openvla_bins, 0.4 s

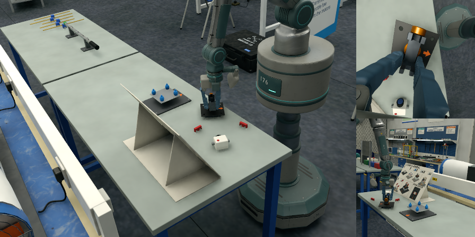R 165 -57 1588, 9 82 56, 100 -7 -6, 30. Base. Camera 915, -9 -82 -56

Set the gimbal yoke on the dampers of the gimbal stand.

128 128 128 128 128 127 74 128 128 128
